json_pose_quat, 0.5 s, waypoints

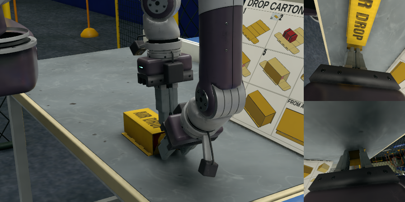R 378 -179 23, 4 73 -68, -100 5 0, 32. L 377 -158 79, -1 -7 -100, 100 -5 -1, 5. Base. Camera -74 -965 416, 44 84 -31, 88 -47 -3
{"right": {"position": [0.378, -0.179, 0.023], "rotation": [0.290, -0.631, 0.664, 0.276], "gripper": 0.032}, "left": {"position": [0.377, -0.158, 0.079], "rotation": [0.023, 0.724, 0.689, -0.028], "gripper": 0.005}, "base": [0.000, 0.000, 0.000]}

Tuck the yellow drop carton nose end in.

{"right": {"position": [0.378, -0.175, 0.025], "rotation": [0.292, -0.629, 0.664, 0.278]}, "left": {"position": [0.377, -0.160, 0.075], "gripper": 0.007}}
